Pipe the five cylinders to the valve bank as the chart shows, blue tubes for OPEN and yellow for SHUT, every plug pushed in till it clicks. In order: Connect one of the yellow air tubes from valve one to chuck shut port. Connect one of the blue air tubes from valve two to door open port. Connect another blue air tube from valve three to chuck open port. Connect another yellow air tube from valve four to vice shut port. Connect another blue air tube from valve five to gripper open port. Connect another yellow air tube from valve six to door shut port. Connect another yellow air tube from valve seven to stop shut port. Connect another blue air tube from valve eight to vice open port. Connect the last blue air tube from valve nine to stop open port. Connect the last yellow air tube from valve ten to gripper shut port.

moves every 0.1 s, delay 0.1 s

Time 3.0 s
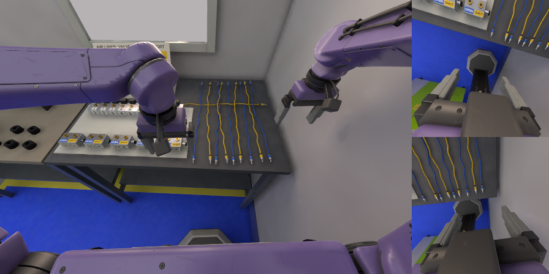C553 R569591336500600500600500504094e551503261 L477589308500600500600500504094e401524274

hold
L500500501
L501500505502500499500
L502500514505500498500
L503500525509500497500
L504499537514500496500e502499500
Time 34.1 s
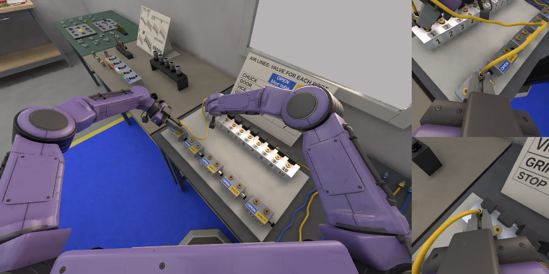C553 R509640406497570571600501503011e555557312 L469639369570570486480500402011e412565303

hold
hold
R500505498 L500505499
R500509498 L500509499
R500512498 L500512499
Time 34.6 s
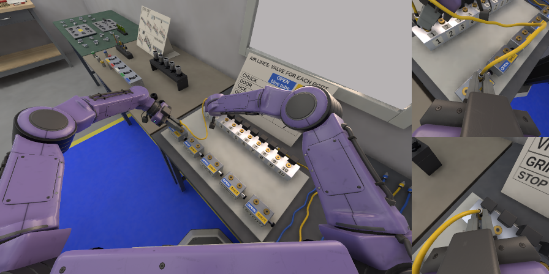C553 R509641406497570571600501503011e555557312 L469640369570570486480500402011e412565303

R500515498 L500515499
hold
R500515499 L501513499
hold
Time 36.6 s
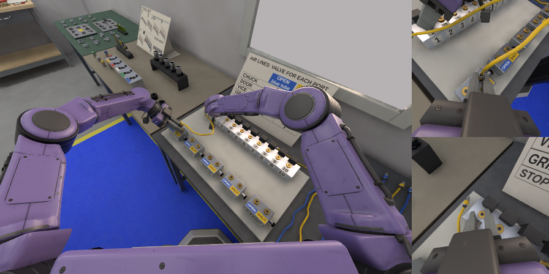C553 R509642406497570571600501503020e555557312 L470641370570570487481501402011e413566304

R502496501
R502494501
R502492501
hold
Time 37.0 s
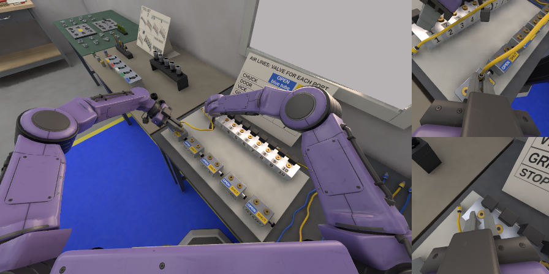C553 R509642405497571570600501503019e555557312 L470641369570570486480500402011e413566303

hold
hold
R499499499500500500481
hold
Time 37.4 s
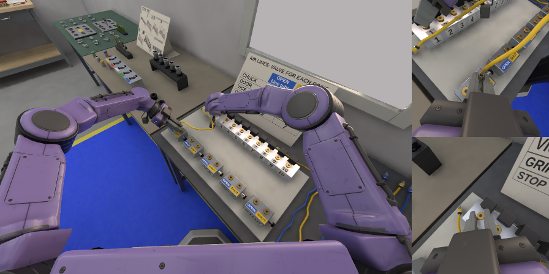C553 R509640406497571571600501503019e555556311 L469641369570570486480500402011e413566303

hold
hold
hold
hold
R504497495500500500525
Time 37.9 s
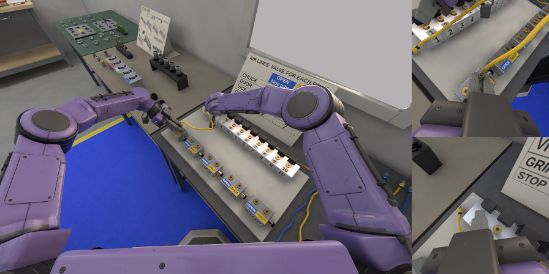C553 R509640406497571571600501503000e555556311 L469641369570570486480500402011e413566303

R507494489e510488498
R512490482500499500500e517479495
R516486476500498500500e522472492
R519486471500497500500e525470490
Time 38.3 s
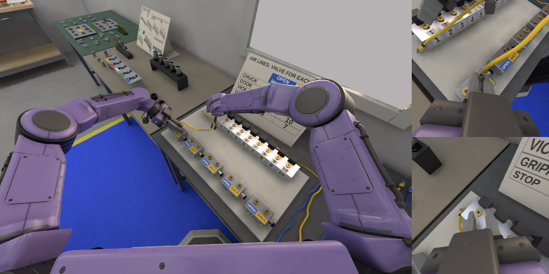C553 R511638402497571571600501504025e558553311 L469641369570570486480500402011e413566303

R520487469500496500500e528471488
R521488469500495500500e530474487
R520487469500495500500e530476486
R517483471500495500500e528477485
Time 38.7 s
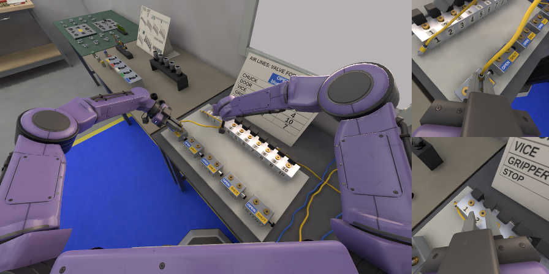C553 R518634393493570571600501508025e567543307 L469641369570570486480500402011e413566303

R513480473500495500500e524477484
R508475477500496499500e519477483
R504472480500496499500
R500473485
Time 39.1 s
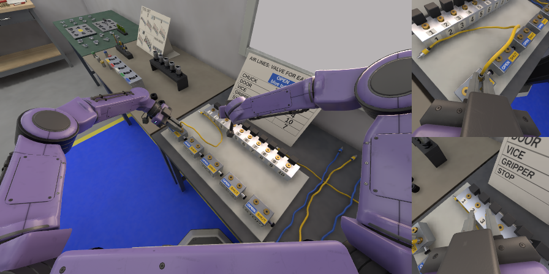C553 R522627384490570571599501514025e575536302 L469641369570570486480500402011e413566303

R498477490499498500500
R498486495
hold
R500498499500499500500
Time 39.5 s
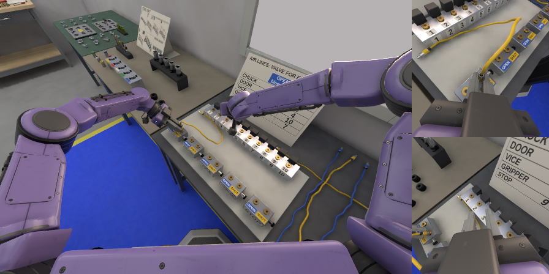C553 R522620381488571570599501516025e577530298 L469641369570570486480500402011e413566303

hold
hold
hold
hold
L500500499500500500514
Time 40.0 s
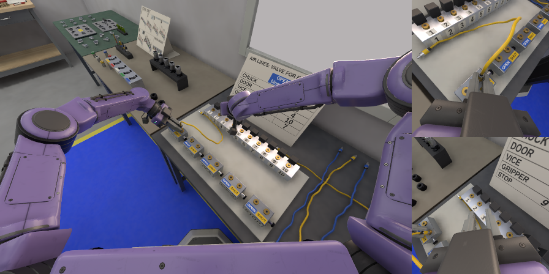C553 R522620381488570570599501517025e578530298 L469641369570570486480500402011e413566303

L500500499500500500508
hold
hold
hold
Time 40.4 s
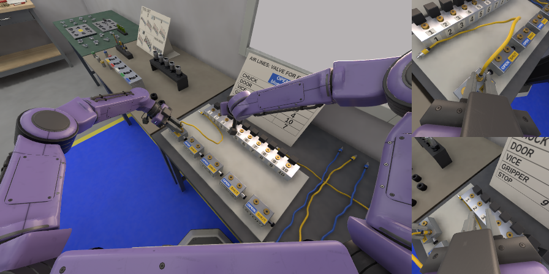C553 R522620381488570570599501517025e578530298 L469641369570570486480500402019e412566303

R500499497499500500500 L497495501
R499498493498500500500 L492489502
R499495485495500499500 L483479502500500501500
R499493477492499498500 L475472502500500502505
R498491469489499498500 L467469501501500503500
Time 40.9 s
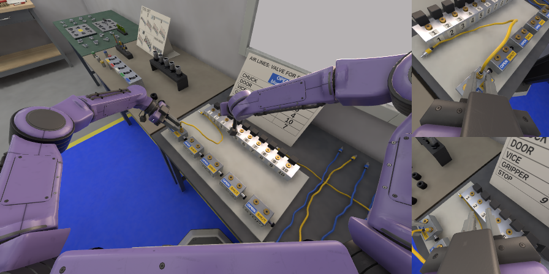C553 R522619378488573568599501517025e578528296 L466637370569571486480500402019e411565303

R498490463488498498500 L461470500501499505500
R498490461487498498500e509486483 L455473497502499508500
R499490461487498498500e514490485 L450476494502498510500
R498490460486498497500e515493487 L443480491502497513500
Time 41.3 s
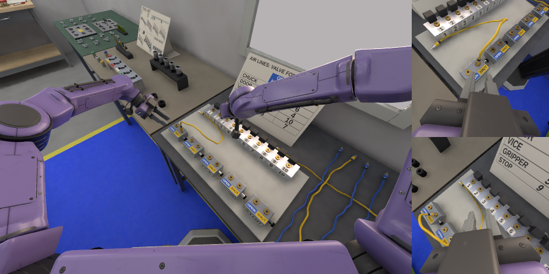C553 R521616367489581558598501518025e579522291 L454628370565575488482501402024e406558299

R498489459486498497500e515494487 L437482488502497515500
R498489459486498497500e514495488 L432484486502496517500
R498488460486498497500e513496489 L430484485502496518500
R498488460486499497500e512497490 L430483485502496518500
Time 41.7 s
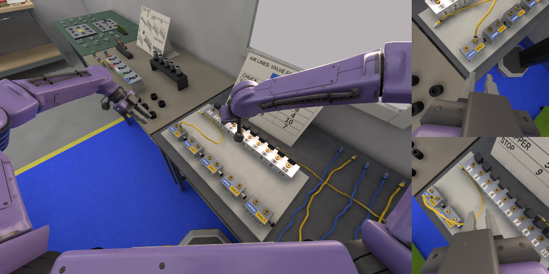C553 R521612354490589545598501520025e583520287 L433622366552585493485500401024e399549292

R498488461486499497500e510497491 L431482485502497519500
R498488461486499497500 L431483485502497519500
R498488460486498497500 L431483485502496519500
R497487460486498497500 L431485484502496519500
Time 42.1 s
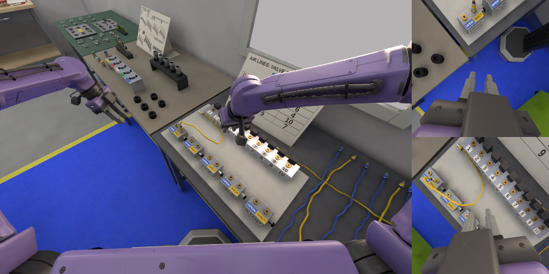C553 R520609341493595531598501521025e587519283 L411617361534594497490500401024e393542283

R497486460486498497500 L430485484501496519500
R498486463486498497500 L431485484501496519500
R499487467487498497500e503498495 L433485485501496519500
R499491475490499498500e503499497 L443486487501497516500
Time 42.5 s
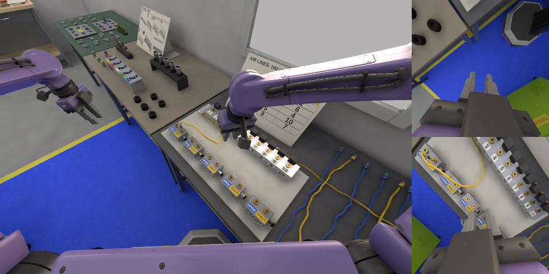C553 R520604329495598517597501524025e588517280 L389612356515599500494500400024e390536276

R499494482493499498500e502500498 L455489489500498513500
R500497489 L472493493500499509500
R500498495
L495498499
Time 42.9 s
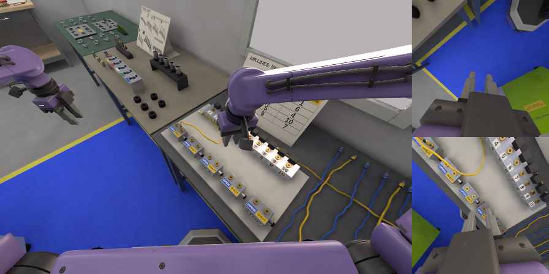C553 R519602323497600509597500525025e589516279 L375608352502600500497500400024e389534272

hold
hold
hold
B500500498
B500500491
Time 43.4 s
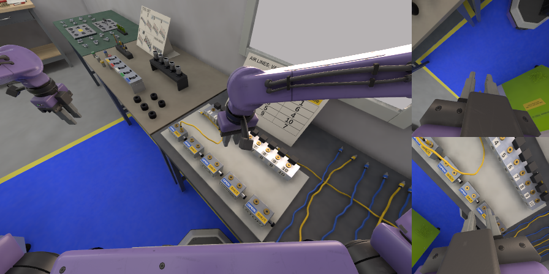C553 R519602322497600509597500525025e588516279 L374608352500600500497500400024e389533271

B500500479
L502500501 B500500466
R502500500 B500500454
R503500500 B500500444
